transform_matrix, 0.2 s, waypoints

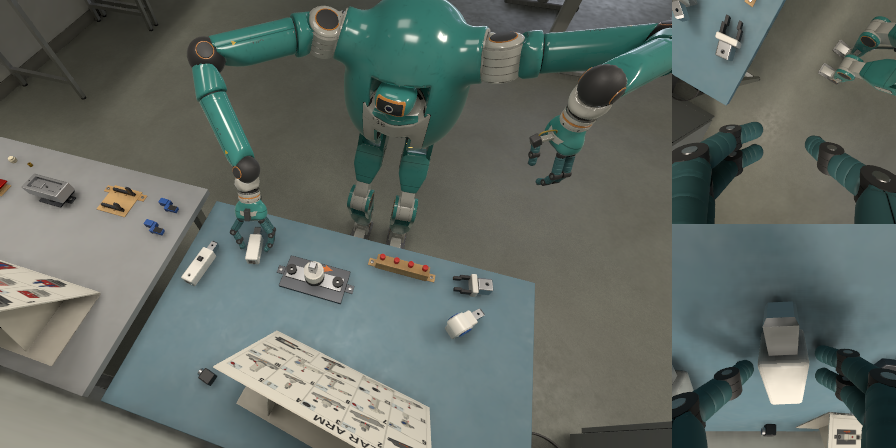R 565 -310 24, 49 12 -86, -24 97 0, 57, tips 0 -37 145, 12 36 147, -12 37 146. L 313 371 301, -1 -1 -100, -87 -49 1, 38, tips 0 28 145, 12 -27 147, -12 -27 146. Base. Camera 979 79 967, -50 -16 -85, -29 96 -1
right matrix: -0.835 -0.241 0.494 0.565 -0.207 0.971 0.122 -0.310 -0.509 0.000 -0.861 0.024; gripper: 0.057; thumb: 0.000 -0.037 0.145; index: 0.012 0.036 0.147; middle: -0.012 0.037 0.146
left matrix: 0.494 -0.870 -0.007 0.313 -0.870 -0.494 -0.010 0.371 0.005 0.010 -1.000 0.301; gripper: 0.038; thumb: 0.000 0.028 0.145; index: 0.012 -0.027 0.147; middle: -0.012 -0.027 0.146
base: 0.000 0.000 0.000

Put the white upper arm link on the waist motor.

right gripper: 0.034; thumb: 0.000 -0.026 0.145; index: 0.012 0.025 0.147; middle: -0.012 0.025 0.146
left matrix: 0.494 -0.870 -0.007 0.313 -0.870 -0.494 -0.010 0.372 0.005 0.010 -1.000 0.301; thumb: 0.000 0.029 0.145; middle: -0.012 -0.027 0.147
